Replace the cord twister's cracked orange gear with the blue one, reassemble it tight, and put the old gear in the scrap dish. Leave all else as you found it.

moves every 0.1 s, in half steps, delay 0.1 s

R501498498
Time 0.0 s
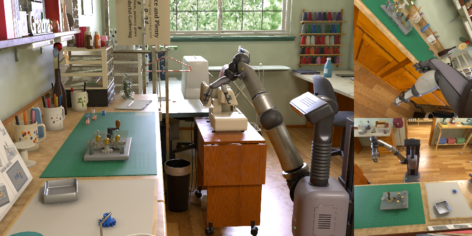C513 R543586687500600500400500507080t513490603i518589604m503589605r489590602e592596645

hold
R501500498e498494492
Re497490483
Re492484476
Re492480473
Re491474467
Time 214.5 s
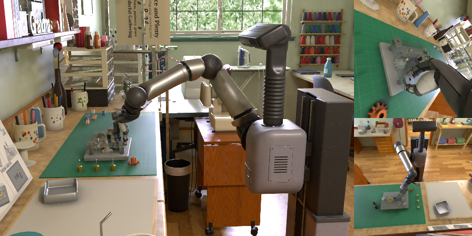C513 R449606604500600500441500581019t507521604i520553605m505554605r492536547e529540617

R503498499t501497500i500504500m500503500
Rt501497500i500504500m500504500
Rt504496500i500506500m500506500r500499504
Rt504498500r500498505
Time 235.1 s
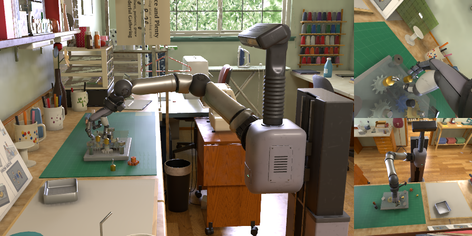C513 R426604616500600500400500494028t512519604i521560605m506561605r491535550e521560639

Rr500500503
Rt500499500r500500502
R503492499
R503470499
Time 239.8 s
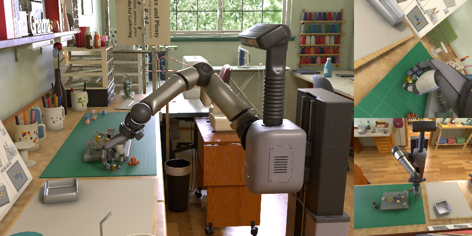C513 R445618574500600500400500494018t513523604i520553605m505553605r491534556e522548623

Ri500495500m500495500
Rt500504500i500495500m500495500
Rt500499500i500494500m500500499
Rt500506499i499498499m500498499r500500499
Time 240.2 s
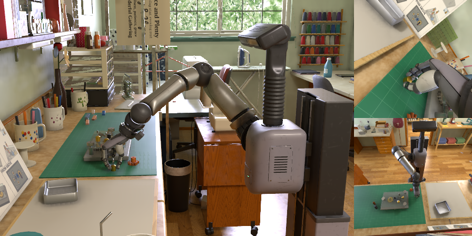C513 R445618574500600500400500494011t513525605i520549606m505549606r491534556e522547623

Rt501513496i499496498m500495497r500500497
hold
Ri499495498
R501498498t501511497i498494498m500493498r500500498
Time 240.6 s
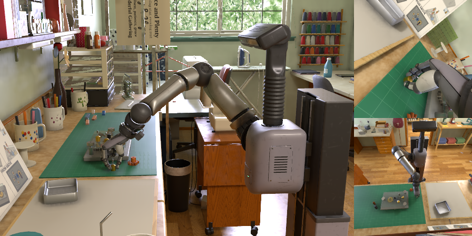C513 R445618574500600500400500494009t513527604i520549605m505549605r491534553e522548623

Rr500500498
R501486498r500500498
R501466498r500500498e505500511
R501442498
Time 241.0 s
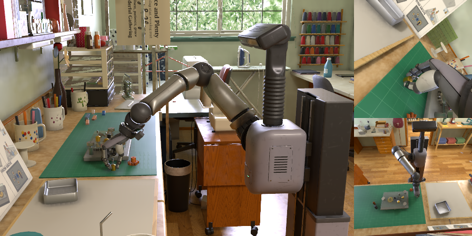C513 R445617574500600500400500494009t513527604i519548605m506548606r491534551e522547623

R502422501m499494497r500501498
R502408511
R502396530t501513496i499493498m499493497r500501498
R500404558r500501498
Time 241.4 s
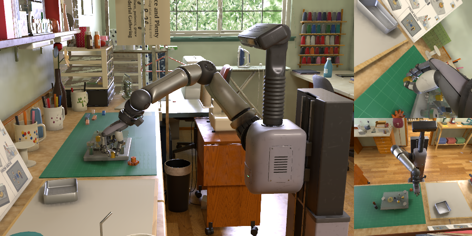C513 R445605575500600500400500494009t513527604i519548605m505548605r491535549e524546625

R497422587m500494497e530510556
R497450609r500501499e528522569
R496474620e527530574
R496490628e527532571
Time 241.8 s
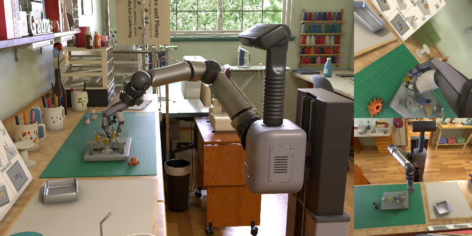C513 R445593590500600499400500494008t513527604i520548606m505548605r491536547e529547633

R496496628e527536567
R497510616t501515495i499493497m500493496
R497526594t502516494i499492496m500492496
R500542565503500499500
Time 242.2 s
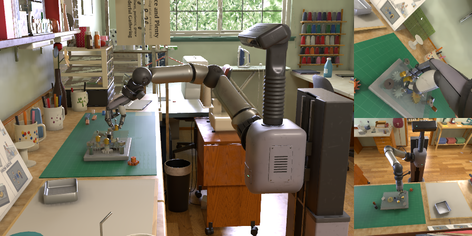C513 R444593610500600499400500494008t513527604i520547605m505548605r491536547e534553645

R499546533i498493497
R501538513
R502522501
hold
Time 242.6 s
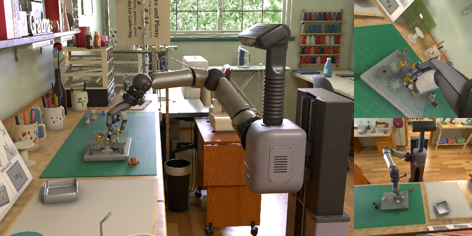C513 R443600617500600500400500494008t513527604i520548605m506548605r491536547e535556649

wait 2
R499498497
R498500499
R497504498
R498508499
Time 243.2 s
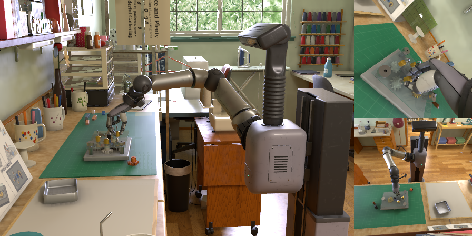C513 R443601617500600500400500494008t513527604i520548605m506548605r491536547e535557649

R499510497
R501512498
R501512498
R501512498
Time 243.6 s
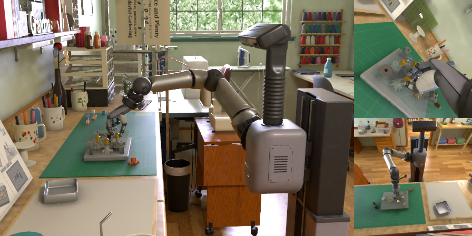C513 R443603617500600500400500494008t513527604i520548605m506548605r491536547e535557649

R501512498
R501512498
R501510498
R501502498
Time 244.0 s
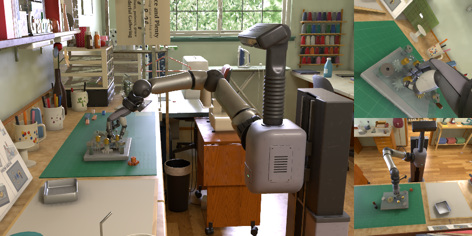C513 R443605617500600500400500494008t513527604i520548605m506548605r491536547e535557649

R501496498
R501494498
hold
hold
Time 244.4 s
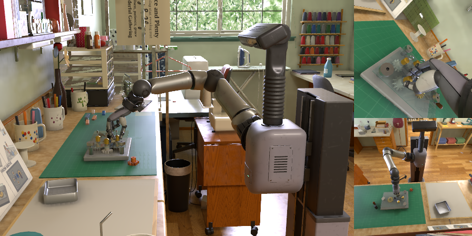C513 R443605617500600500400500494008t513527604i520548605m506548605r491536547e535557649

hold
Rt501515495
Rt500507498i499497499m499496498
Rt500499500i500501500m500501500
Rt500499500i500502500m500502500
